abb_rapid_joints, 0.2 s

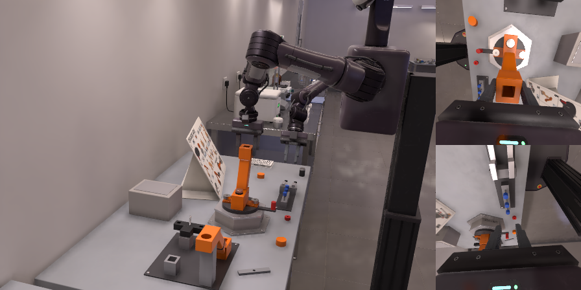R joints 76 74 -110 123 -41 6 37, 326 -154 982, -4 57 -82, -100 -8 -1, 31. L joints 108 25 -118 105 -66 11 83, 453 83 1068, 0 -2 -100, 100 9 0, 48. Torso joints 878. Base. Camera 43 1473 1525, 34 -90 -29, -93 -36 4
T_ROB_R: MoveAbsJ [76.1,73.6,-110.1,123.1,-40.9,6.0,37.2], vmax, fine, tool0;
T_ROB_R: g_MoveTo 30.7;
T_ROB_L: MoveAbsJ [108.2,24.7,-117.7,104.6,-65.6,10.9,83.3], vmax, fine, tool0;
T_ROB_L: g_MoveTo 48.3;
Set_torso [878.5];
Set_base [0.0,0.0,0.0];

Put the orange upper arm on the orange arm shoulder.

T_ROB_R: MoveAbsJ [76.1,73.5,-110.1,123.1,-40.9,6.0,37.2], vmax, fine, tool0;
T_ROB_L: MoveAbsJ [108.2,24.6,-117.7,104.5,-65.7,10.9,83.3], vmax, fine, tool0;
T_ROB_L: g_MoveTo 57.4;
Set_base [-0.1,-0.1,0.0];
